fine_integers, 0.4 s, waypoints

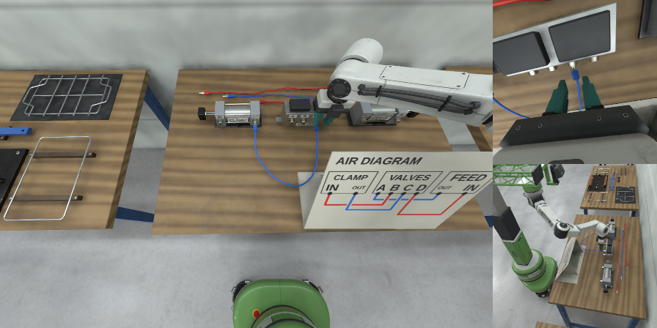R 858 -63 953, -2 0 -100, -3 -100 0, 30. Base. Head 0 69. Camera 498 195 1473, 36 0 -93, 0 -100 0
85816,-6304,95337,-31408,406,337,2955,0,0,0,0,12013

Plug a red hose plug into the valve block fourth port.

84943,-3326,101239,-30933,5268,289,2955,0,-1,0,1,12011
